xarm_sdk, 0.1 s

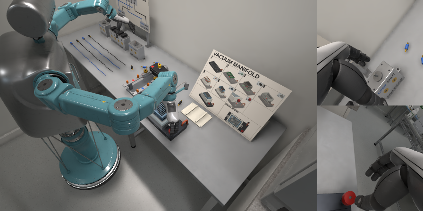R 484 -433 920, 0 0 -100, -37 -93 0, 45, tips 15 17 124, 21 77 125, 4 77 125. L 530 281 1013, 0 0 -100, -100 0 0, 96, tips 15 12 123, 21 -106 124, 4 -106 125. Base. Camera 217 -833 1636, 28 58 -77, 89 -45 -1
right.set_servo_cartesian([484.4, -432.9, 920.1, 180.0, -0.2, -21.5])
right.set_gripper_position(399)
right.move_thumb(15.0, 16.6, 124.0)
right.move_index(21.0, 76.5, 125.4)
right.move_middle(3.7, 76.8, 125.1)
left.set_servo_cartesian([530.0, 280.6, 1013.1, 180.0, 0.0, -90.0])
left.set_gripper_position(850)
left.move_thumb(15.2, 12.0, 123.1)
left.move_index(21.2, -105.7, 124.2)
left.move_middle(4.1, -106.2, 125.3)
base.move(0.0, 0.0, 0.0)

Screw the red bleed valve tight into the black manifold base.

right.set_servo_cartesian([481.0, -454.7, 947.3, 180.0, 0.2, -4.8])
right.move_thumb(14.9, 16.8, 124.0)
right.move_index(21.0, 76.5, 125.3)
right.move_middle(3.7, 76.7, 125.1)
left.set_servo_cartesian([529.7, 280.4, 1013.0, 180.0, 0.0, -90.0])
base.move(0.0, 0.2, 0.0)
